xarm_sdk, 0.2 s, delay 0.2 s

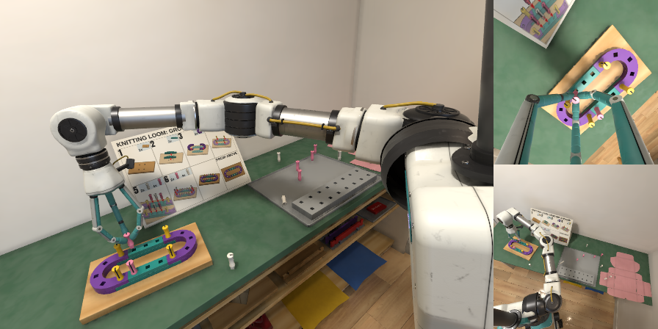R 682 78 886, -3 3 -100, -93 37 4, 7, tips 0 -10 199, 9 5 199, -8 5 199. Base. Camera 159 289 1271, 48 -76 -44, -87 -49 -11
arm.set_servo_cartesian([681.6, 77.8, 886.4, 177.9, 0.9, -111.6])
arm.set_gripper_position(35)
arm.move_thumb(0.0, -10.2, 198.9)
arm.move_index(8.7, 5.0, 198.5)
arm.move_middle(-8.4, 5.0, 198.8)
base.move(0.0, 0.0, 0.0)

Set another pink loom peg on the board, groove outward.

arm.set_servo_cartesian([680.5, 78.6, 874.8, 177.9, 0.4, -113.6])
arm.set_gripper_position(0)
arm.move_thumb(0.0, -1.9, 196.2)
arm.move_index(-1.3, -1.8, 194.4)
arm.move_middle(0.9, -1.6, 194.7)
base.move(0.0, -0.1, 0.0)
